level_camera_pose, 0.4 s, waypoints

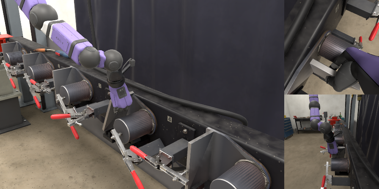R -86 466 1040, -24 64 73, 48 73 -48, 7, tips 13 36 122, 21 57 122, 10 59 125, -12 60 121, -27 73 108. Base. Camera 1436, 0 38 93, 100 0 0
R479617510476564573548573452007t500500500i500500500m500500500r500500500l500500500 B500500500

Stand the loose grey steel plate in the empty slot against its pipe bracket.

R480619512475565571546573449000t507538477i499479492m495482491r501490497
